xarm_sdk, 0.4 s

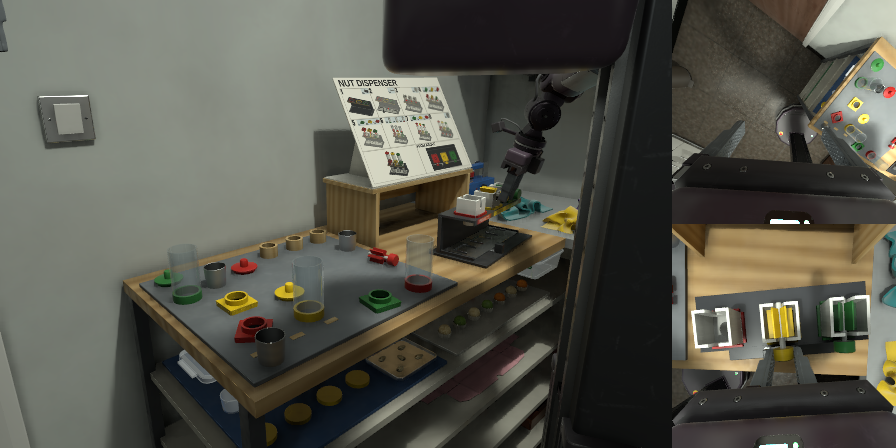R 7 -677 144, 27 -11 -96, -37 -93 0, 27. L 519 202 458, 0 0 -100, 0 -100 0, 110. Base. Camera 27 487 411, 33 -90 -30, -94 -34 -1
right.set_servo_cartesian([7.4, -677.1, 143.7, -179.9, -17.0, -21.8])
right.set_gripper_position(205)
left.set_servo_cartesian([519.4, 201.7, 457.8, -180.0, 0.0, 0.0])
left.set_gripper_position(850)
base.move(0.0, 0.0, 0.0)

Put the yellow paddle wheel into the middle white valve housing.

right.set_servo_cartesian([7.9, -677.6, 133.9, -179.9, -17.0, -21.8])
right.set_gripper_position(120)
left.set_servo_cartesian([519.4, 201.7, 457.8, -180.0, 0.1, 0.0])
base.move(0.1, 0.0, 0.0)
